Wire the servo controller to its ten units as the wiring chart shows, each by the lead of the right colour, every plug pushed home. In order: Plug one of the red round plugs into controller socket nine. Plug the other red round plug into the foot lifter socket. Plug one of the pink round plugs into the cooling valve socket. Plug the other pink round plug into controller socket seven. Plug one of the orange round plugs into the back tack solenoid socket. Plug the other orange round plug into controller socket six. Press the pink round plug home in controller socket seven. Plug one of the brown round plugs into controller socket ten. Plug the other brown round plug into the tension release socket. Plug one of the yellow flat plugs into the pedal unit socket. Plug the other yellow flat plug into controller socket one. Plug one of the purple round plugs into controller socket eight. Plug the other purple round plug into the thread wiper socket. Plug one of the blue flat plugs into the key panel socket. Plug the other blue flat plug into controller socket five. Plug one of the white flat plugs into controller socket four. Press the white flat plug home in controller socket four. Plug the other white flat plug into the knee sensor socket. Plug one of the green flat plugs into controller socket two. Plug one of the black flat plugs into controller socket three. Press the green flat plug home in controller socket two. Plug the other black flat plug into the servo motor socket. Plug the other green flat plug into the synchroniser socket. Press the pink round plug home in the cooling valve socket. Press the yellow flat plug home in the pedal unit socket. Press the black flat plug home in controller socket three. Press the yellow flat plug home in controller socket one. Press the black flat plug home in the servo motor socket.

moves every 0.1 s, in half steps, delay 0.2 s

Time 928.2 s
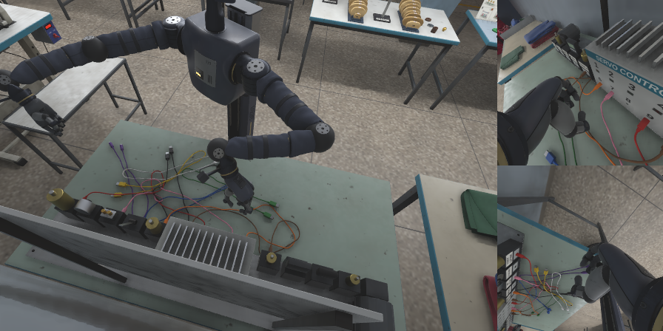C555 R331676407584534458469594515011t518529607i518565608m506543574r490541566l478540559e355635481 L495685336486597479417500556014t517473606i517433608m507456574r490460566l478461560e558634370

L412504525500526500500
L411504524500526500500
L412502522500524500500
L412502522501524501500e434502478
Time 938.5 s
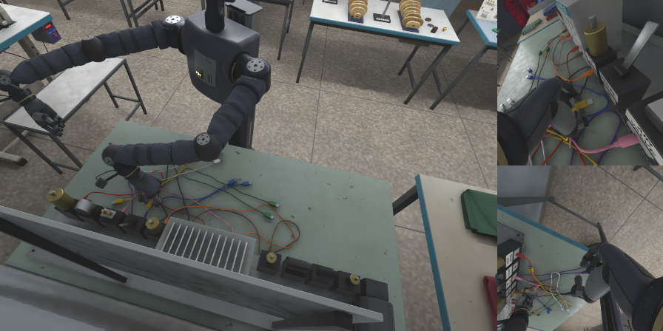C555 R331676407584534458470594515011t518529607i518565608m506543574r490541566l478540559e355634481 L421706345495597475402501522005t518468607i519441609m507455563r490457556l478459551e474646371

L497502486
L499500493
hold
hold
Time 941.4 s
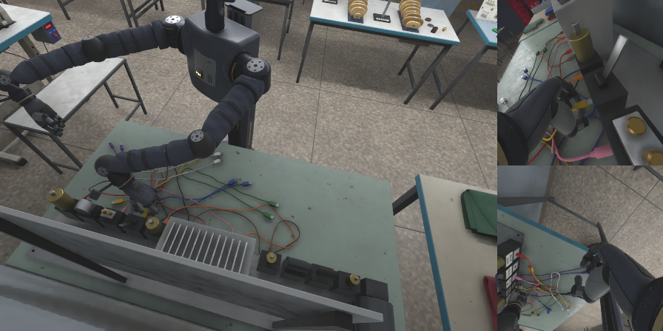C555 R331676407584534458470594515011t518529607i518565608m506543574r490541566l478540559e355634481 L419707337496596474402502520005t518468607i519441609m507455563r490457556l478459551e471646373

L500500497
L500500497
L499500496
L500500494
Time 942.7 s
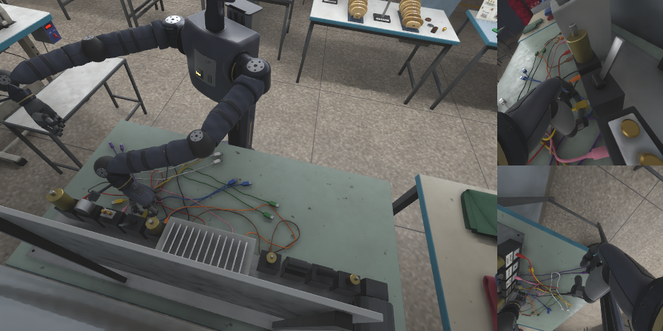C555 R331676407584534458470594515011t518529607i518565608m506543574r490541566l478540559e355634481 L418707337496596474402502521005t518468607i519441609m507455563r490457556l478459551e470646373

L500500492
L497500486
L497500483
hold
L499500487
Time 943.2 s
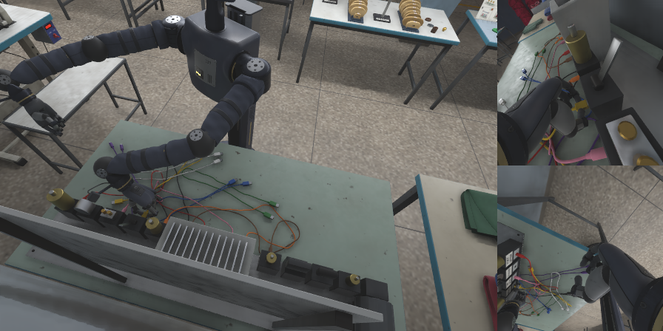C555 R331676407584534458469594515011t518529607i518565608m506543574r490541566l478540559e355634481 L418707336497596474402502521005t518468607i519440609m507455563r490457556l478459551e469646374

L499500487
L499500487
L497500486
L497500486
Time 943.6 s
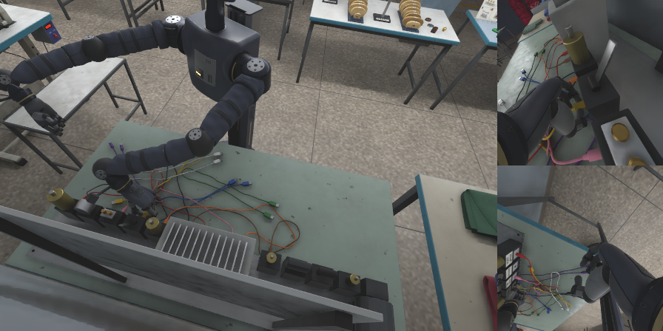C555 R331676407584534458469594515011t518529607i518565608m506543574r490541566l478540559e355634481 L418707335497596474402502521005t515467606i519440609m507455563r490457556l478459551e469646374

L497500486
hold
L499500487
L499500487t506482490i504521485
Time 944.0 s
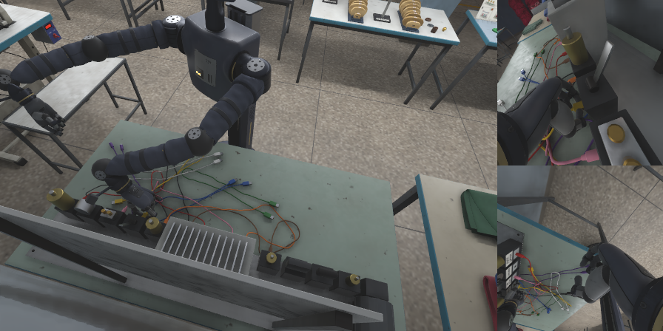C555 R331675407584534458469594515011t518529607i518565608m506543574r490541566l478540559e355634481 L418707334497596474402502521004t514466606i519440609m507455563r490457556l478459551e468646375

L499500487
L500500486
L500500486
hold
L499498484
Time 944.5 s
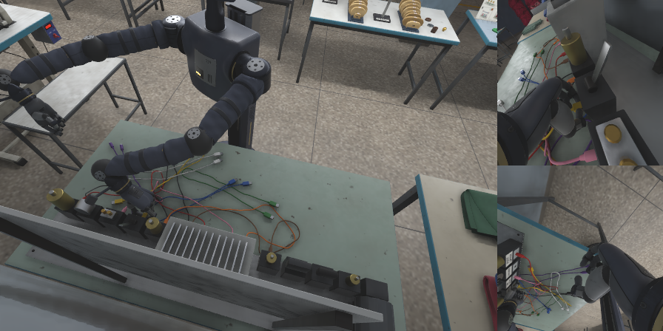C555 R331676407584534458469594515011t518529607i518565608m506543574r490541566l478540559e355634481 L418707333497596474402502521004t514466605i518441609m507455563r490457556l478459551e468646375

hold
Lt507482491
hold
L500500486
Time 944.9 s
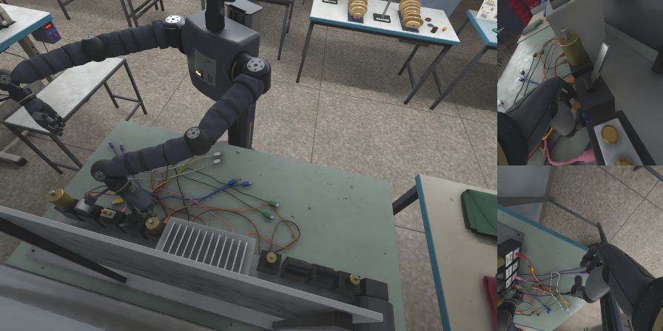C555 R331676407584534458469594515011t518529607i518565608m506543574r490541566l478540559e355634481 L417707333497596474402502521003t514466605i518441609m507455563r490457556l478459551e468646375

hold
hold
L500500489
L503500494
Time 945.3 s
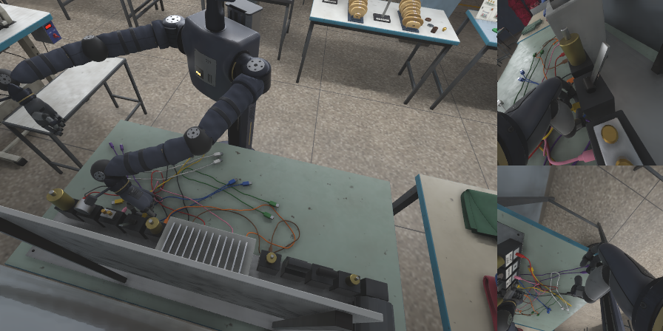C555 R331675407584534458469594515011t518529607i518565608m506543574r490541566l478540559e355634481 L417707333497596474402502521004t515466605i518441609m507455563r490457556l478459551e467646375

L504500499
L504500504
L506500506
L504500507
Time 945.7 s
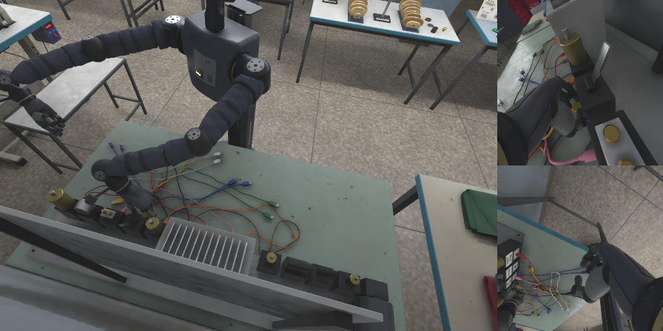C555 R330676407584534458470594515011t518529607i518565608m506543574r490541566l478540559e355634481 L418707333496596473402502521004t516466606i518441609m507455563r490457556l478459551e469646374

hold
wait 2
L503498503
hold
hold
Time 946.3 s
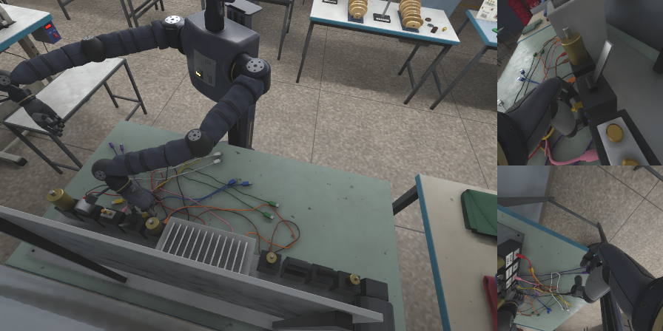C555 R330676407584534458470594515011t518529607i518565608m506543574r490541566l478540559e355634481 L418707334496596474402502521004t518467606i519441609m507455563r490457556l478459551e469646374

hold
hold
L501498501
Lt505481491
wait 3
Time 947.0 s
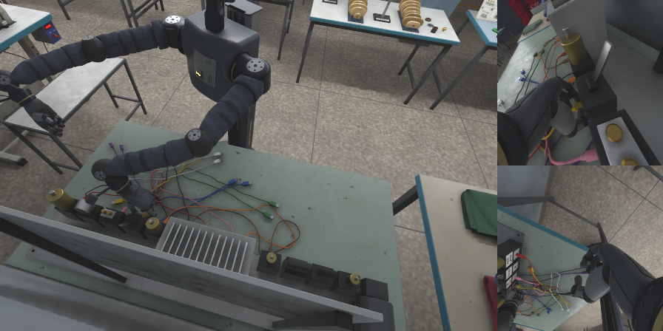C555 R331676407584534458470594515011t518529607i518565608m506543574r490541566l478540559e355634481 L418707334497596474402502521004t518467606i519441609m507455563r490457556l478459551e469646374

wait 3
Lt503486494i503516490
Lt501495498i501506497
L503500500t500501500i500499500
L504500501t500502500i500498500
Lt501504500i500497499
Lt500504500i500496500
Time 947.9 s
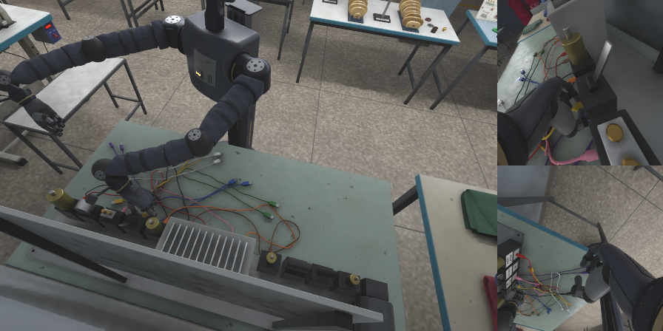C555 R331676407584534458470594515011t518529607i518565608m506543574r490541566l478540559e355634481 L418707334496596474402502521007t518469607i518440609m507455563r490457556l478459551e469646374

Lt499506499i499493499m500501505r500502504l500500503
Lt499505500i499495499m500502507r500501503l500501503
Lt500501500m500502508r500502506l501502506
Lt500498501m500500506r500501504l500501503
